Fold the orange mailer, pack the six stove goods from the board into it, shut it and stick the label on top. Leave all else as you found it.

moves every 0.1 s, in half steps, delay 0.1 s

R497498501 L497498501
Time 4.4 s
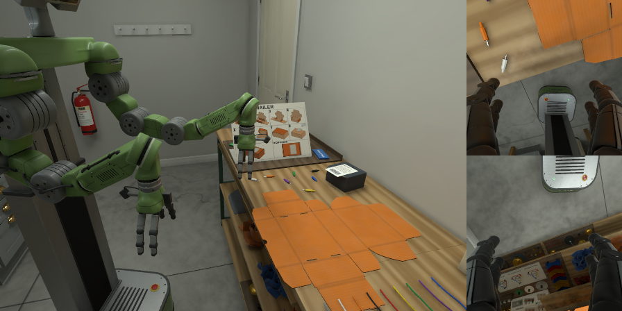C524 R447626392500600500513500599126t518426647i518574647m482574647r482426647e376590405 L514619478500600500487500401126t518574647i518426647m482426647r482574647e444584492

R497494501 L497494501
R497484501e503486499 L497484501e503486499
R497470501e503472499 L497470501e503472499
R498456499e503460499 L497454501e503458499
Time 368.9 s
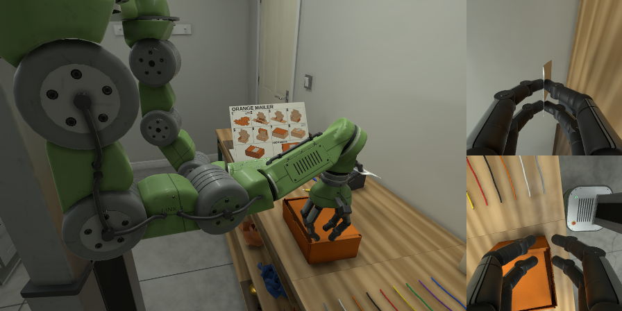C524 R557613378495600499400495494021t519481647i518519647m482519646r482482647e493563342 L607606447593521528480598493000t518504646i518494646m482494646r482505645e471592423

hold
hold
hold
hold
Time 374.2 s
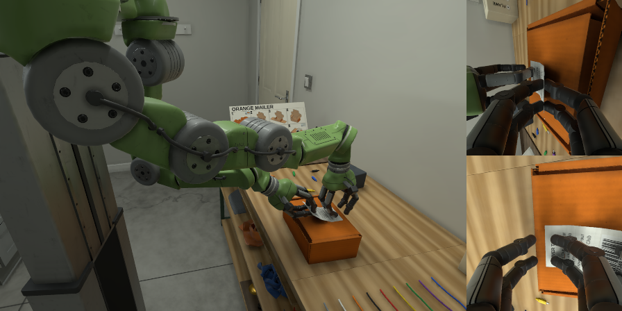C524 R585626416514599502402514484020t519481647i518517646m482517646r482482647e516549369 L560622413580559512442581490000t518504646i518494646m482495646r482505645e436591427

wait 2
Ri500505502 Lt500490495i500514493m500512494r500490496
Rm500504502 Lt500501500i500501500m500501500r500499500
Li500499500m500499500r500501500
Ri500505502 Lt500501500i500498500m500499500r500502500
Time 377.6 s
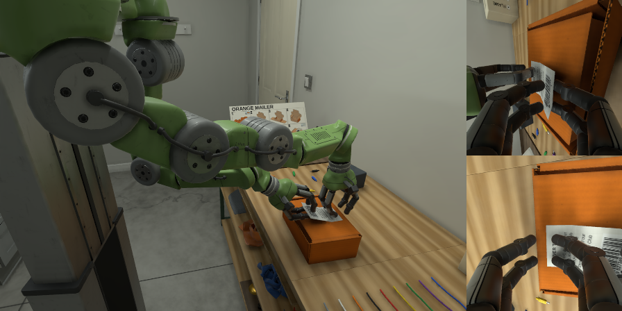C524 R585626417514599502402514484021t519481647i518519647m482519647r482482647e517549369 L560622413580559512442581490010t518518644i518493641m482492641r482516644e436591427

hold
Lr500500499
Lt500499500r500499500
Rm500501501 Lt500498500
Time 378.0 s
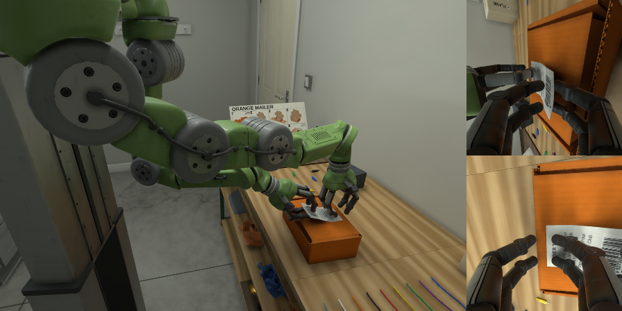C524 R585626417514599502402514484021t519481647i518519647m482519647r482482647e517549369 L560622413580559512442581490010t518518644i518492641m482491641r482517643e436591427

Lr500498500
L495498497
L489498495r500498500
L481496493
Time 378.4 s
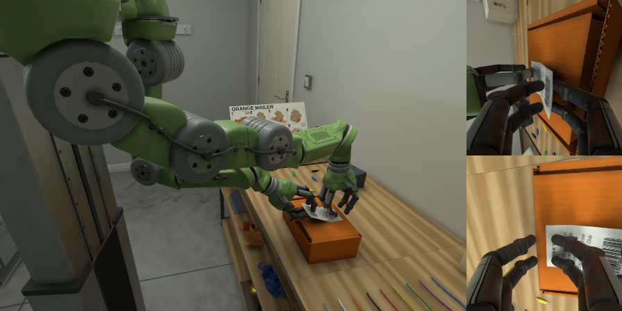C524 R585626417514599502402514484021t519481647i518518647m482519647r482482647e517549369 L560622413580559512442581490009t518517644i518492641m482491641r482516644e436591428

L474492493r500498499
Ri500504501 L467490496
Ri500503501 L459492497t500499500r500498497
Ri500502501 L455482511t500498500r500498497
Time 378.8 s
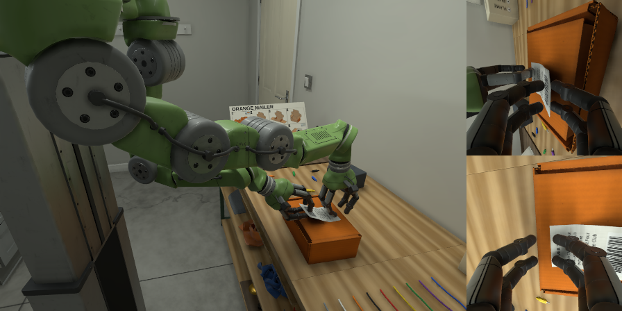C524 R585626417513599502402514484023t519481647i518520647m482519647r482482647e517549369 L555621412580559512442581490008t518516644i518492641m482491641r482515644e431589430

L461462535t500501501i500493502m500494502r500503500
L468444553t500504502i500489504m500490504r500506503
L470430562t500505502i500489504m500490504r500507503
Ri500502502 L475442550t500504502i500492503m500492503r500505503
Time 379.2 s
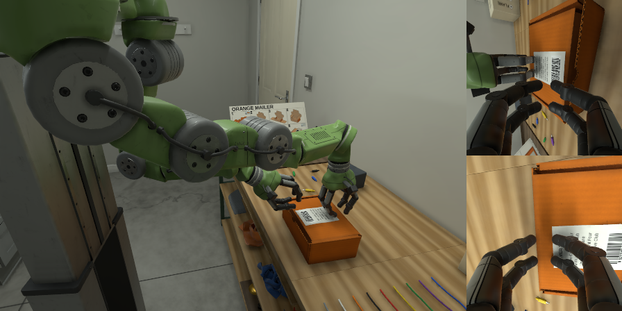C524 R585626417514599502402514484022t519481647i518519646m482518647r482482647e517549369 L547612420580559512442581490017t518518645i518485644m482485644r482517644e422585428

Rm500503501 L488468526t500503501i500495502
L498492506m500497501r500502501
hold
Ri500502501 Li500499500
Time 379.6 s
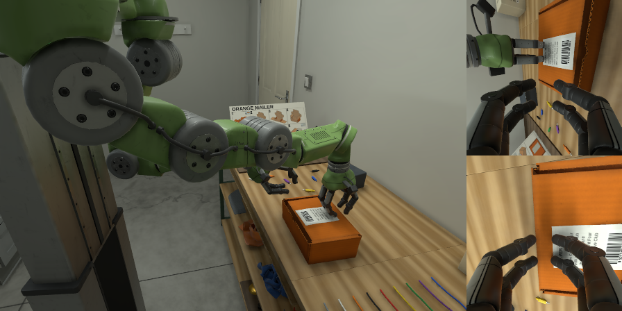C524 R585626417514599502402514484021t519481647i518519647m482518647r482482647e517549369 L545606426580559512442581490026t518521646i518479646m482479646r482521646e420584426

Rm500504501
Lm500499500
L501502498
hold
Rm500504501
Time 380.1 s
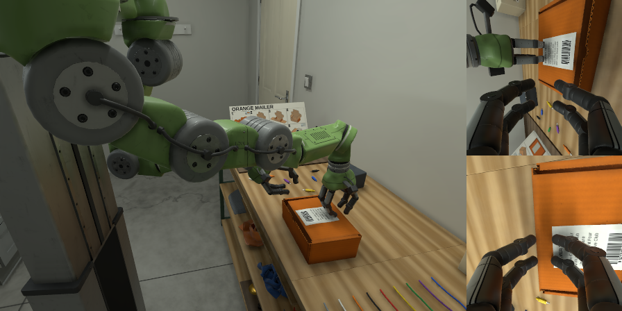C524 R585626417514599502402514484022t519481647i518519646m482518646r482482647e517549369 L545607426580559512442581490027t518522646i518479646m482478646r482522646e420584426

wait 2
R495500497 L512494522500500507500
R489492498m500505501 L525488549499500513500
R482484498m500504501 L534486562497500515500
R473482494i500499500m500499500 L534488562499500513500
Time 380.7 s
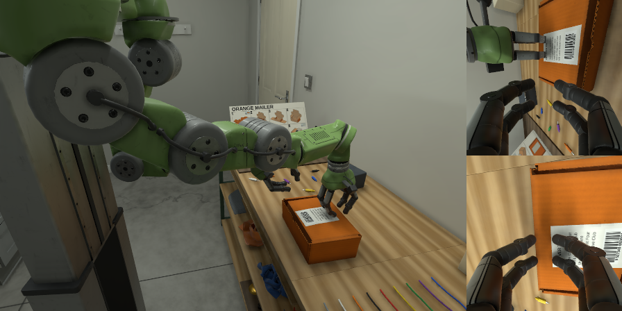C524 R584625417514599502402514484023t519481647i518520647m482521647r482482647e514551368 L549606433576563511437577489027t518522646i518479646m482478646r482522646e428586421

R465492492i500498499m500497499 L531488563499500513500
R465504492 L531488563497500515500
R477512495 L530488560497498515500
R491518496m500499500 L532488561497498515500
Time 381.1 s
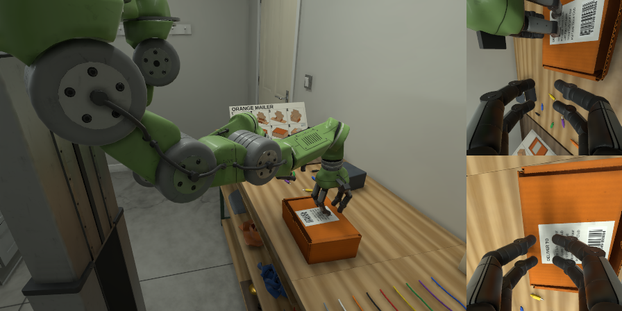C524 R578624416514599502402514484021t519481647i518519647m482519647r482482647e509557366 L556604446570571510430570489027t518522646i518478646m482478646r482522646e445587420

R499518497 L534488562497500515500
R500512496 L532488558499500513500
R498510496 L519492536
hold
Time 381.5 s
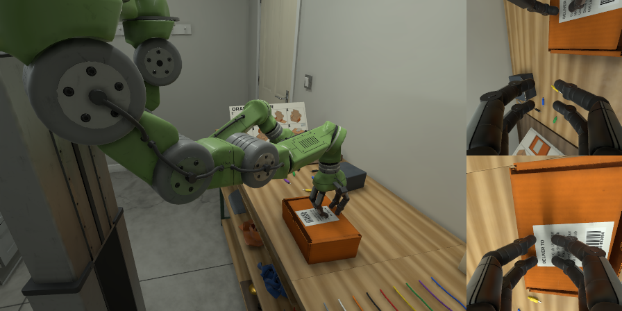C524 R577626416514599502402514484021t519481647i518518646m482518646r482482647e509557366 L563602458563577509424563487027t518522646i518478646m482478646r482522646e459585425

Ri500501501
L498500496502500501500
Rm500501501 L499500497
hold
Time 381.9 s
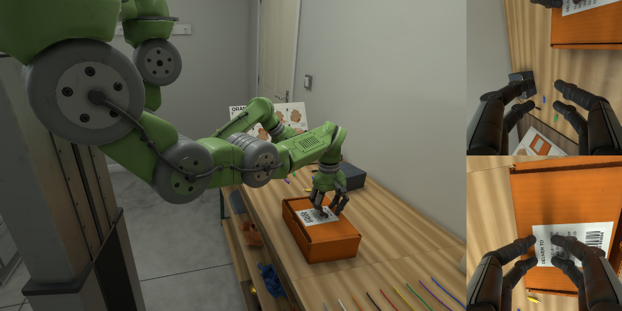C524 R577626416514599502402514484020t519481647i518517646m482518646r482482647e509557366 L563602459562578509423563488027t518522646i518478646m482478646r482522646e460585425

Ri500502502m500501502
hold
R500508496i500503502
R499500497m500502501
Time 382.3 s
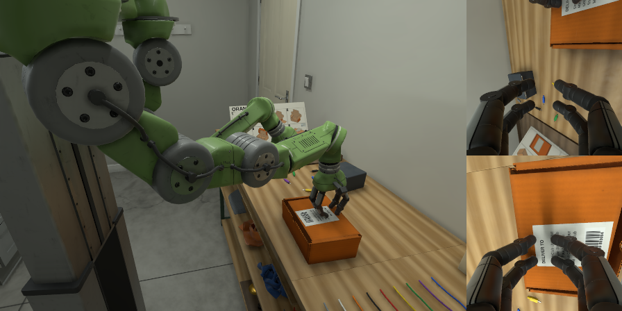C524 R577626416514599502402514484020t519481647i518518647m482518647r482482647e510556366 L563602459562578509423563488027t518522646i518478646m482478646r482522646e460585425

R498490496
R484484495
R471482493i500500499m500500499
R460492491i500499499
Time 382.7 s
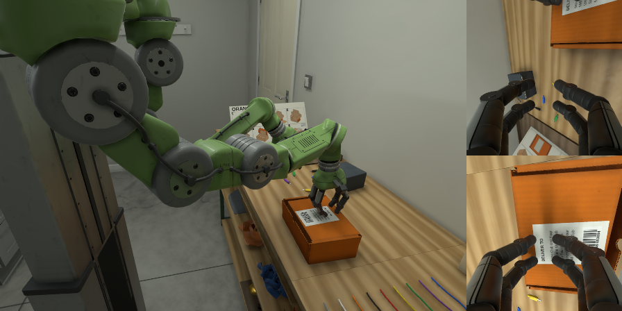C524 R575624416514599502402514484022t519481647i518520648m482519647r482482647e507558365 L564602459562578509423563488027t518522646i518478646m482478646r482522646e460586425

R462502492
R475514494
R492520497
R500516500
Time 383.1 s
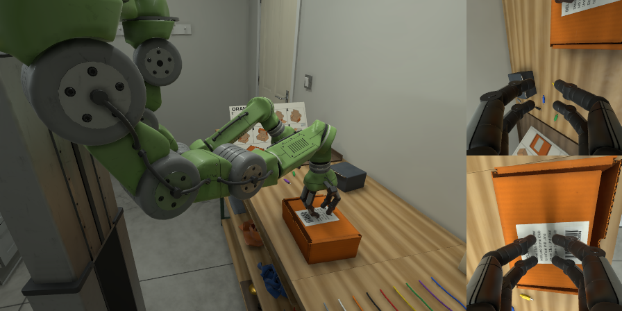C524 R570626415514599502402514484022t519481647i518519647m482519646r482482647e503562363 L563602459562578509423563488027t518522646i518478646m482478646r482522646e460585425

R501510498
hold
R498508496m500500501
hold
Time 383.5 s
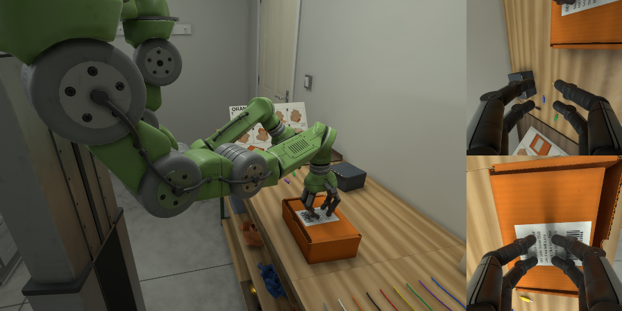C524 R570627415514599502402514484020t519481647i518518646m482518646r482482647e503561363 L563602459562578509423563488027t518522646i518478646m482478646r482522646e460585425

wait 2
R499496497
R498486496
R483480494m500501501
R463482491
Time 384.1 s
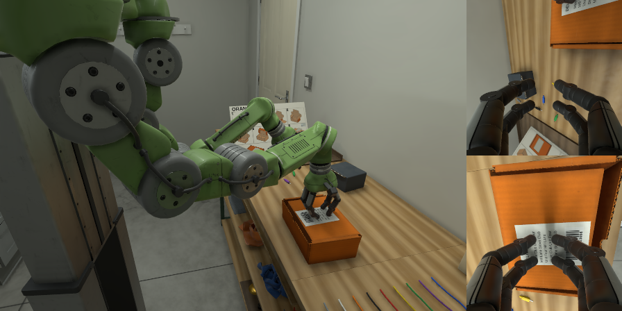C524 R570625415514599502402514484021t519481647i518519647m482519647r482482647e502562362 L564602459562578509423563488027t518522646i518478646m482478646r482522646e460586425

R454494490m500500499
R457506489
R473516494
R491520496
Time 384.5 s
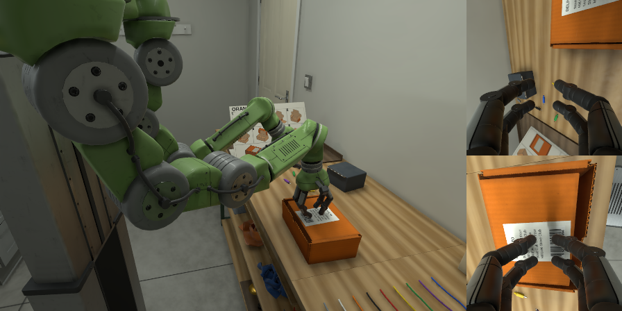C524 R562625413514599502402514484021t519481647i518519647m482519646r482482647e496566359 L563602459562578509423563488027t518522646i518478646m482478646r482522646e459585425

R501516498
R501510498
R498508499m500500501
Rm500500501
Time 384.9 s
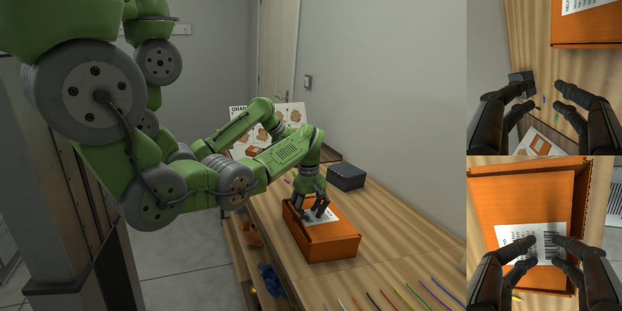C524 R562627413514599502402514484021t519481647i518518646m482518646r482482647e497566360 L563602459562578509423563488027t518522646i518478646m482478646r482522646e460585425

hold
hold
hold
R498476499t500495500i500508501m500508501r500494500 Lt500506500i500494500m500494500r500506500
